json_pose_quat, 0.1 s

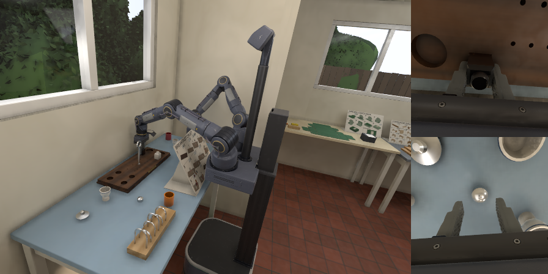R 418 -229 65, 0 0 -100, -97 -25 0, 46. L 656 92 48, 0 1 -100, -8 100 1, 31. Base. Camera -175 1153 721, 31 -87 -37, -92 -38 11
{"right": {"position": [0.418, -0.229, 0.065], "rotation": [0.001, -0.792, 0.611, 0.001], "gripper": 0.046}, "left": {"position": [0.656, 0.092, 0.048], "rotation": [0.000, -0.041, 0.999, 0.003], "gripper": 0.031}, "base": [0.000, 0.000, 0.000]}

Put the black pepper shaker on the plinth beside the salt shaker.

{"left": {"position": [0.656, 0.093, 0.045], "gripper": 0.000}}
